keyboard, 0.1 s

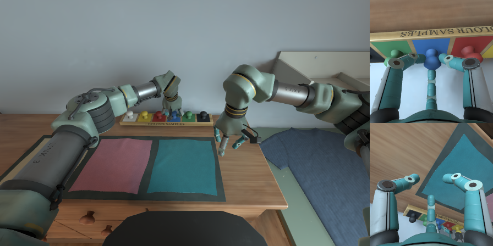R 145 402 331, 0 100 0, -100 0 1, 53, tips 0 -35 146, 30 17 146, -30 17 146. L -58 466 608, 1 91 41, -90 19 -40, 30, tips 0 25 145, 19 -10 145, -19 -10 145. Base. Head 0 41. Camera 1402, 0 66 75, 100 0 0

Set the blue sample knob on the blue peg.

L> x15
